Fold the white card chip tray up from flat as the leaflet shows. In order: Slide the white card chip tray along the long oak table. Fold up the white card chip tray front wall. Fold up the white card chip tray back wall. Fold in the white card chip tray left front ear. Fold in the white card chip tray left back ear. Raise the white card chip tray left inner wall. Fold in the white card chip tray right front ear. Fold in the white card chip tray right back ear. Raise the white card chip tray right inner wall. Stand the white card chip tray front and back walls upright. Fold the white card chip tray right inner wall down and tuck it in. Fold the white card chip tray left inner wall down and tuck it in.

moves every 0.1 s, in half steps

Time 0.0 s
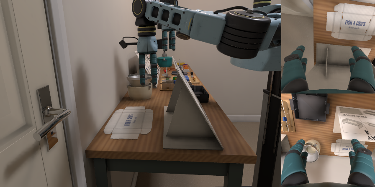C515 R535513514501600500498500400112t519434631i519566631m481566631r481434631e569491574 L506532421500600500502500600112t519566631i519434631m481434631r481566631e560500370

R502500500 L502498500
L504498500
L506500500 B501500500
L510500500 B503500500
R502498500 L512500500 B505500501
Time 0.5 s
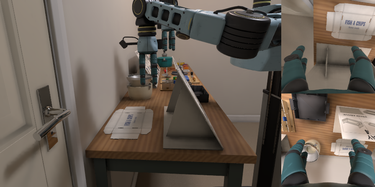C515 R535513514501600500498500400112t519434631i519566631m481566631r481434631e569491574 L507532421500600500502500600112t519566631i519434631m481434631r481566631e559500370

L514500502 B506500501
L518500502 B507500501
L524498502 B508500501
L528498502 B510500502
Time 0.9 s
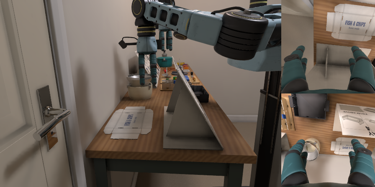C515 R531513514501600500499500400112t519434631i519566631m481566631r481434631e565491574 L506532421500600500502500600112t519566631i519434631m481434631r481566631e557500369

L530498503500502500500 B511500502
L530500503 B512500502
L532500503 B513500502
L536498503 B514500502
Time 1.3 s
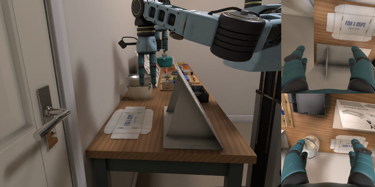C515 R525513513501600500499500400112t519434631i519566631m481566631r481434631e560491573 L506532420500600499502501600112t519566631i519434631m481434631r481566631e554501366

L540498503 B514500502
L542498503 B515500502
L544500503500502500500 B515500502
L544500505 B516499502
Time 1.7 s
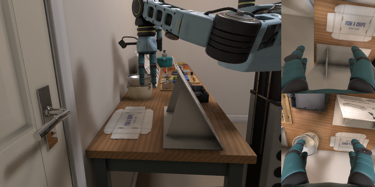C515 R518513513501600500500500400112t519434631i519566631m481566631r481434631e552491573 L506532420499600499502501600112t519566631i519434631m481434631r481566631e551501363

L544500505 B517499502
L546498505500502498500 B517500503
L544500503 B516500503
L546498502 B516500502
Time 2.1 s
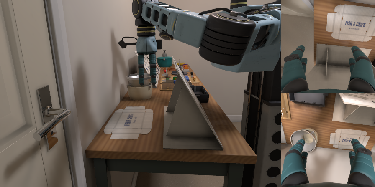C515 R511513512501600500501500400112t519434631i519566631m481566631r481434631e544491573 L506532420500600499502501600112t519566631i519434631m481434631r481566631e547501360

L548498504 B516500502
L546498506 B516500502
L542500506500502500500 B516500502
L540500504 B515500502
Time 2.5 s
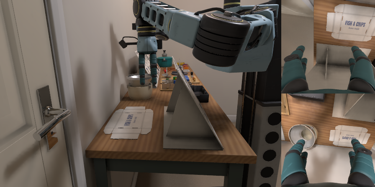C515 R503513512501600500501500400112t519434631i519566631m481566631r481434631e537491572 L506532421499600499502501600112t519566631i519434631m481434631r481566631e542502358

L540500504 B514500502
L540498504 B513500502
L538498504500502498500 B513500502
L534498504 B512500502
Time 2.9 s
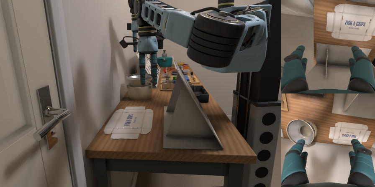C515 R497513511501600500502500400112t519434631i519566631m481566631r481434631e530491572 L507532420499600500502500600112t519566631i519434631m481434631r481566631e539502356

L530500502 B510500502
L528500501 B509500502
L526500501 B508500501
L522500503 B507500501
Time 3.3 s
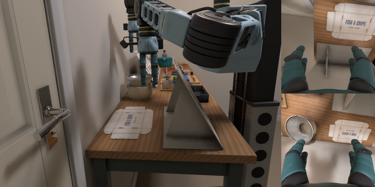C515 R493513510501600500503500400112t519434631i519566631m481566631r481434631e525491571 L507532420500600500502500600112t519566631i519434631m481434631r481566631e537502354

L516500503 B505500501
L514498503 B504500500
hold
L508498500
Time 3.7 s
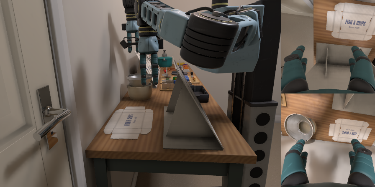C515 R492513510501600500503500400112t519434631i519566631m481566631r481434631e523491571 L507532420500600500502500600112t519566631i519434631m481434631r481566631e535502354

hold
hold
hold
hold
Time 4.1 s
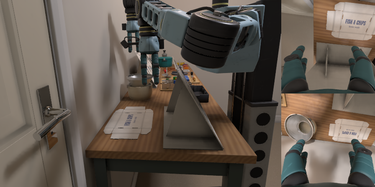C515 R492513510501600500503500400112t519434631i519566631m481566631r481434631e523491571 L508532420500600500502500600112t519566631i519434631m481434631r481566631e535502354

E506506
E524526
E544547
E553557
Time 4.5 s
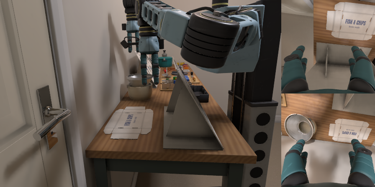C515 R492513510501600500503500400112t519434631i519566631m481566631r481434631e523491571 L508532420500600500502500600112t519566631i519434631m481434631r481566631e535502354

E542545
hold
hold
hold
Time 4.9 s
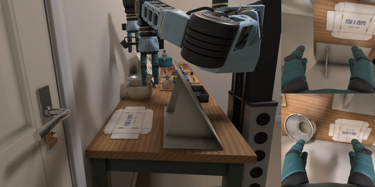C515 R492513510501600500503500400112t519434631i519566631m481566631r481434631e523491571 L508532420500600500502500600112t519566631i519434631m481434631r481566631e535502354

hold
hold
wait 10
R500520485500458500500e502484501 L496474484501480502500t500497500i500504500m500504500r500496500e512476489
R498544470500418500500e506464502 L487448467501460504500t500488500i500512500m500512500r500488500e521452479
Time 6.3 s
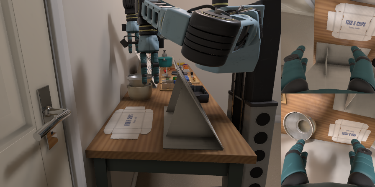C515 R492514509501600500514500401112t519434631i519566631m481566631r481434631e523491571 L507530419500600500497500600112t519564631i519436631m481436631r481564631e536501354

R496572455500386500500e500468494 L478424441500444506500t500488500i500512500m500512500r500488500e536438469
R493590446500374500500e486492483 L471420423502438507500t500489500i500511500m500511500r500489500e548438470
R491602437498368501500 L470464418502436507500t500489500i500511500m500511500r500489500e558466465
R489606430498368501500 L471526429504434507500t500489496i500511498m500511498r500489498
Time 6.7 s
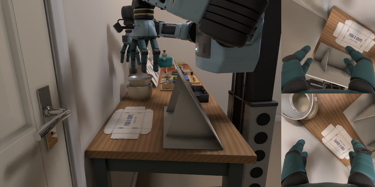C515 R490529500501600501574500433112t519434631i519566631m481566631r481434631e522488569 L502521408496600500463498593081t519548631i519450631m481450631r481550631e543492348

R491610433498368501500 L478588454504434507500t500489491i500511493m500511493r500489493
R491610439499368502500 L485626479505436506500t500484483i500513486m500513486r500487486
R493612446499366502500 L493644496505436506500t500485484i500516483m500516483r500484483
R496612449498366501500 L499648502504436507500i500513486m500513486r500487486
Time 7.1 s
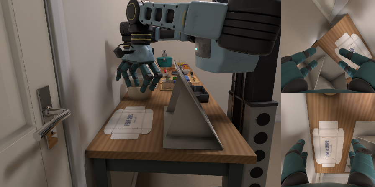C515 R488547490501600501600499501112t519434631i519566631m481566631r481434631e516496562 L499540404493600501432495573045t519529614i519468617m481468617r481532617e550496345

R496614451498366501500 L502650507506436508500t500497499i500508497m500508497r500492497
R495616455498368501500 L502650509506436508500t500499498i500503496m500503496r500497496
R495616459498368501500 L504650509508438509500t500494497i500508497m500508497r500491497
R498616464498368501500 L504648509508438509500t500486492i500519489m500519489r500481489
